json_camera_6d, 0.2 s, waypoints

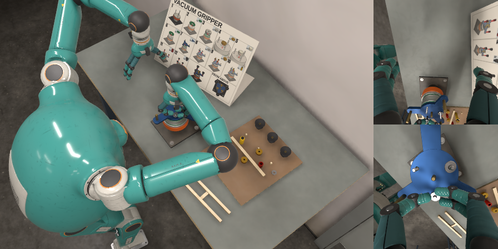R -41 -38 1356, -4 51 86, 100 -5 8, 9, tips 0 -17 130, 12 6 130, -12 13 131. L -163 -229 1439, 0 51 86, 82 -49 30, 126, tips 0 84 140, 12 -83 141, -12 -83 141. Base. Camera 1284, 0 -51 -86
{"right": {"position": [-0.041, -0.038, 1.356], "rotation": [-0.083, -0.860, 0.503, 0.996, -0.052, 0.076], "gripper": 0.009, "thumb": [0.000, -0.017, 0.130], "index": [0.012, 0.006, 0.130], "middle": [-0.012, 0.013, 0.131]}, "left": {"position": [-0.163, -0.229, 1.439], "rotation": [-0.574, -0.704, 0.418, 0.819, -0.491, 0.297], "gripper": 0.126, "thumb": [0.000, 0.084, 0.140], "index": [0.012, -0.083, 0.141], "middle": [-0.012, -0.083, 0.141]}, "base": [0.000, 0.000, 0.000]}

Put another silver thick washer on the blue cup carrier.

{"right": {"position": [-0.041, -0.036, 1.359], "rotation": [-0.083, -0.860, 0.503, 0.996, -0.052, 0.076], "gripper": 0.000, "thumb": [0.000, -0.014, 0.129], "index": [0.012, 0.006, 0.130], "middle": [-0.012, 0.008, 0.129]}, "left": {"position": [-0.163, -0.230, 1.439], "rotation": [-0.574, -0.704, 0.418, 0.819, -0.491, 0.297], "gripper": 0.126, "thumb": [0.000, 0.084, 0.141], "index": [0.012, -0.082, 0.142], "middle": [-0.012, -0.083, 0.142]}, "base": [0.000, 0.000, 0.000]}
